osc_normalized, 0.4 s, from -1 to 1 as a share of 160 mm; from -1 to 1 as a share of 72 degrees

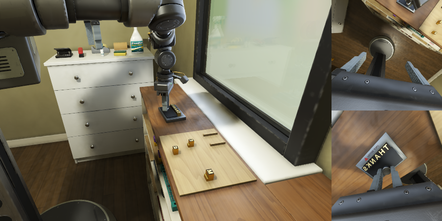R 555 -104 47, 0 0 -100, -68 -74 0, 23. L 315 -35 323, 0 0 -100, 0 -100 0, 110. Camera 172 -784 424, 44 78 -45, 87 -50 -2

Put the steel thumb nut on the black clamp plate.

[-0.001, -0.006, -0.026, 0.000, 0.000, 0.000, 0.75, 0.000, 0.000, 0.000, 0.000, 0.000, 0.000, -1.00]
